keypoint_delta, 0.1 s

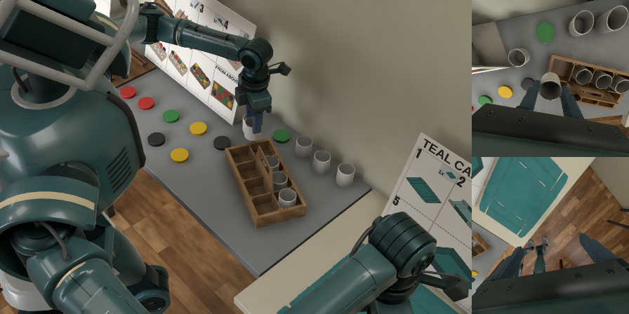R 201 781 399, 0 100 0, 8 0 -100, 110. L 51 1004 1068, 0 100 0, 32 0 -95, 41. Base. Camera 1124, 1 73 69, 100 -1 0

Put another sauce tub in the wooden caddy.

R500500500 L523509484499500505502500496 B500500500
